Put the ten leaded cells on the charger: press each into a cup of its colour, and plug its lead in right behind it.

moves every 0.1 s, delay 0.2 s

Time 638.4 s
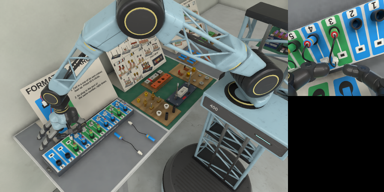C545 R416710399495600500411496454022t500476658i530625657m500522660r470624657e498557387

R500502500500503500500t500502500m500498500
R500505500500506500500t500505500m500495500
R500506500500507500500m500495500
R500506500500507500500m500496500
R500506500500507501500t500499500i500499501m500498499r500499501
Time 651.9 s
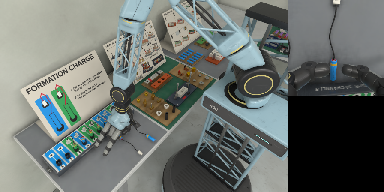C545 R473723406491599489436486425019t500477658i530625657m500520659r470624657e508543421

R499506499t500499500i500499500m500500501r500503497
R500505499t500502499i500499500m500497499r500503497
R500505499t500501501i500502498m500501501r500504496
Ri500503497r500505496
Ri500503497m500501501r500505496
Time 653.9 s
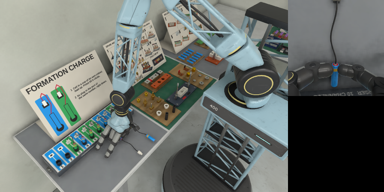C545 R473727405491599489436486425006t500483658i530611668m500513660r470615665e506546422

R500499500i500501499r500492505
R500496500r500493504
R501492500i500503498r500493504
R501491500
R501491500
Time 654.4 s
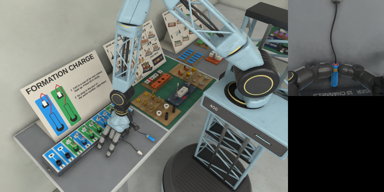C545 R473725405491599489436486425006t500483658i530607671m500513660r470604672e507545421

R500491500
R500491501
R500494501
hold
hold
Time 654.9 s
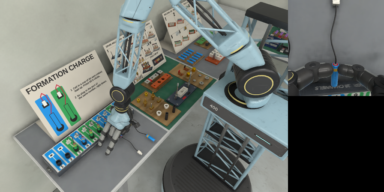C545 R473721406491599489436486425006t500483658i530610669m500513660r470601674e510541420

hold
R501493499500502500500
R502485498500504500500
R505473497500507500500
R508466495500511500500
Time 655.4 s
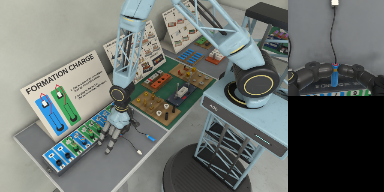C545 R473718405490599490434486426006t500483658i530610669m500513660r470601674e512538419

R506466494500515500500
R504471494500517499500
R500478495500518499500
R500482495501519498500
R500486494501519498500
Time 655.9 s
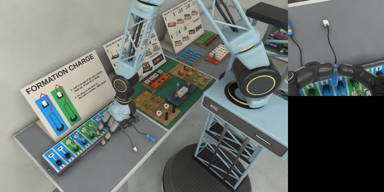C545 R476702403488599492416486447006t500483658i530610669m500513660r470601674e525525408

R498488493501518499500
R498490494501518499500e509496466
R498491494501518498500e509498465
R497491492501518499500e509499468
R497492493500519499500e508500471
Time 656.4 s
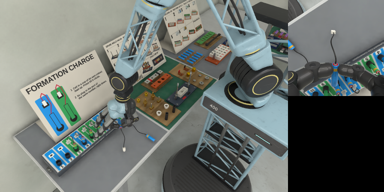C545 R475696400489599497403489479006t500483658i530610669m500513660r470601674e531522391

R497493494500519499500
R497496494501518500500
R498497494501518500500
R499497494500518500500
R498497493500518501500
